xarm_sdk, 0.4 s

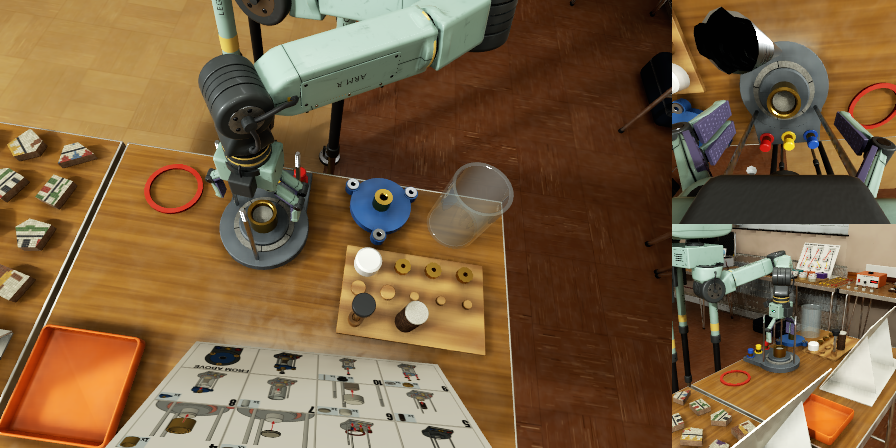R 582 25 878, 0 0 -100, -13 -99 0, 120. Base. Camera 883 134 1457, -43 4 -90, -8 99 8
arm.set_servo_cartesian([582.1, 24.5, 878.3, -179.8, 0.2, -7.5])
arm.set_gripper_position(850)
base.move(0.0, 0.0, 0.0)

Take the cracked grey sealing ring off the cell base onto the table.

arm.set_servo_cartesian([582.1, 24.5, 869.1, -179.9, 0.1, -7.5])
base.move(-0.1, 0.0, 0.0)
